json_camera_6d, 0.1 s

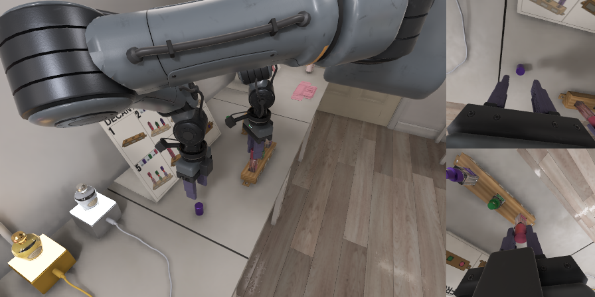R 103 11 816, -1 77 64, 43 58 -69, 24. L -73 109 693, 0 77 64, 46 -57 68, 46. Camera 1440, 0 -77 -64
{"right": {"position": [0.103, 0.011, 0.816], "rotation": [0.902, -0.270, 0.337, 0.432, 0.579, -0.691], "gripper": 0.024}, "left": {"position": [-0.073, 0.109, 0.693], "rotation": [-0.889, -0.296, 0.350, 0.459, -0.568, 0.683], "gripper": 0.046}}

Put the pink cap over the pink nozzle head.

{"right": {"position": [0.104, 0.011, 0.816], "rotation": [0.902, -0.273, 0.333, 0.431, 0.578, -0.693], "gripper": 0.042}, "left": {"position": [-0.073, 0.109, 0.693], "rotation": [-0.889, -0.296, 0.350, 0.459, -0.568, 0.683], "gripper": 0.046}}
